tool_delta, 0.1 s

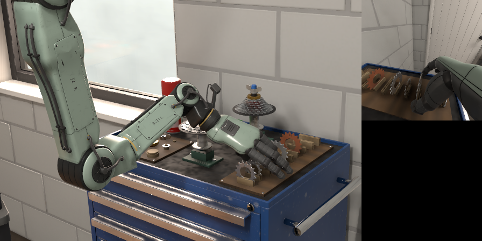R 179 613 1422, 42 84 35, 71 -6 -71, 103, tips 19 11 149, 27 106 149, 5 161 140, -19 155 133. Base. Camera 656, -2 33 94, 100 5 0

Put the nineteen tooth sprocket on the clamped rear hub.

R503501497500500500485t501505500i500495500m500499500r500500500
